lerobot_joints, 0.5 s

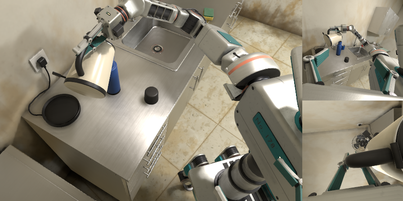R joints 75 78 -43 98 -83 53 52, 647 -436 433, 82 54 -20, -10 -20 -97, 22. L joints 69 39 -10 134 -92 79 -6, 329 85 487, 10 -98 -14, -99 -11 5, 144. Torso joints 306. Camera 581 158 990, -17 -52 -84, -96 27 2
{"right_j1.pos": 75.4, "right_j2.pos": 77.8, "right_j3.pos": -43.3, "right_j4.pos": 97.7, "right_j5.pos": -82.6, "right_j6.pos": 53.1, "right_j7.pos": 51.8, "right_grip.pos": 16, "left_j1.pos": 69.0, "left_j2.pos": 38.8, "left_j3.pos": -10.4, "left_j4.pos": 133.8, "left_j5.pos": -91.9, "left_j6.pos": 79.0, "left_j7.pos": -5.8, "left_grip.pos": 100, "t1.pos": 305.6}

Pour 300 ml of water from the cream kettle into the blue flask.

{"right_j1.pos": 75.7, "right_j2.pos": 77.9, "right_j3.pos": -43.2, "right_j4.pos": 97.9, "right_j5.pos": -82.7, "right_j6.pos": 53.3, "right_j7.pos": 52.0, "right_grip.pos": 0, "left_j1.pos": 68.9, "left_j2.pos": 38.9, "left_j3.pos": -10.2, "left_j4.pos": 134.0, "left_j5.pos": -91.8, "left_j6.pos": 79.0, "left_j7.pos": -5.8, "left_grip.pos": 100, "t1.pos": 306.0}
